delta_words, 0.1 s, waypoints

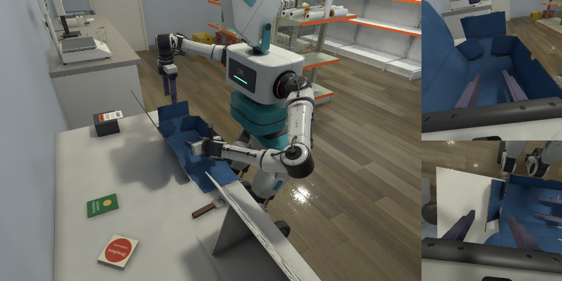R -202 546 1137, 0 100 1, 47 1 -88, 85. L -91 696 973, -44 42 80, 88 0 48, 54. Base. Camera 1522, -1 58 81, 100 1 0

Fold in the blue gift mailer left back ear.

R right 8 down 1 near 13 tipnear 2 cw 1 tipright 1 L right 3 up 2 near 6 tipnear 1 tipright 1 B500500500
